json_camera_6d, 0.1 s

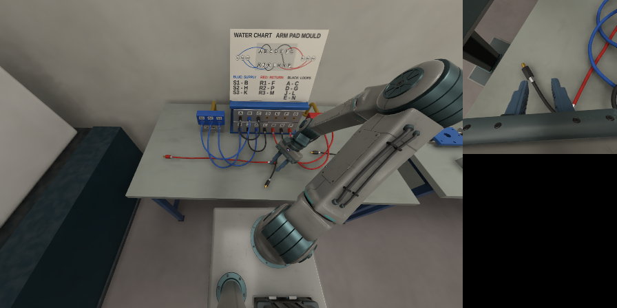R 209 56 737, -50 71 50, -51 -71 49, 34. Base. Head 0 55. Camera 1536, 0 -57 -82
{"arm": {"position": [0.209, 0.056, 0.737], "rotation": [-0.701, 0.016, -0.713, -0.512, -0.707, 0.488], "gripper": 0.034}, "base": [0.000, 0.000, 0.000], "head": [-0.001, 0.961]}

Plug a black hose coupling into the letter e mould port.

{"arm": {"position": [0.203, 0.073, 0.739], "rotation": [-0.625, 0.108, -0.773, -0.646, -0.627, 0.435], "gripper": 0.034}, "base": [0.000, 0.000, 0.000], "head": [-0.001, 0.960]}
